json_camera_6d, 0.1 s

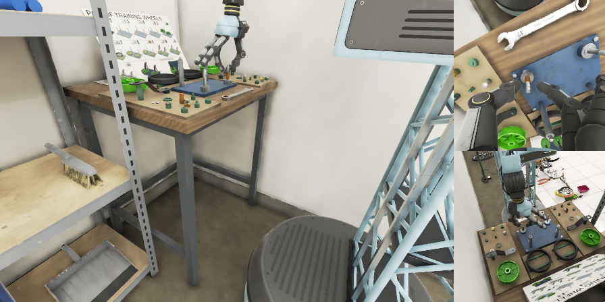R 4 -349 889, -8 88 46, -85 18 -49, 30, tips 0 -28 176, 30 124 157, 0 25 178, -30 122 159. Base. Camera 1012, 3 -87 -49
{"arm": {"position": [0.004, -0.349, 0.889], "rotation": [0.518, 0.432, -0.738, -0.851, 0.177, -0.494], "gripper": 0.030, "thumb": [0.000, -0.028, 0.176], "index": [0.030, 0.124, 0.157], "middle": [0.000, 0.025, 0.178], "ring": [-0.030, 0.122, 0.159]}, "base": [0.000, 0.000, 0.000]}

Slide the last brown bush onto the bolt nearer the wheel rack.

{"arm": {"position": [0.004, -0.358, 0.883], "rotation": [0.518, 0.432, -0.738, -0.851, 0.177, -0.494], "gripper": 0.030, "thumb": [0.000, -0.028, 0.176], "index": [0.030, 0.124, 0.157], "middle": [0.000, 0.025, 0.178], "ring": [-0.030, 0.126, 0.156]}, "base": [0.000, 0.000, 0.000]}
